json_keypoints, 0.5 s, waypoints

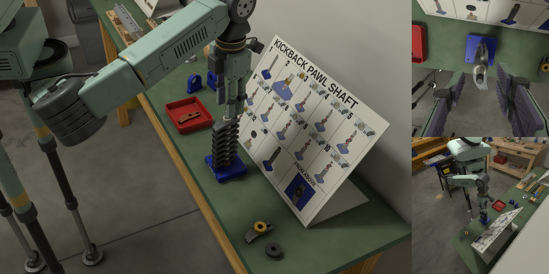R 660 -129 219, 0 1 -100, 47 -89 0, 44. Base. Camera 545 -843 761, 7 74 -67, 100 -9 0
{"arm": {"points": [659.5, -130.1, 339.3, 645.0, -101.2, 219.4, 674.7, -157.8, 219.1]}, "base": [0.0, 0.0, 0.000]}

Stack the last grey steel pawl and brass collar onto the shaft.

{"arm": {"points": [678.6, -204.7, 362.0, 663.9, -176.2, 242.0, 693.4, -232.9, 241.9]}, "base": [0.0, -0.2, 0.000]}
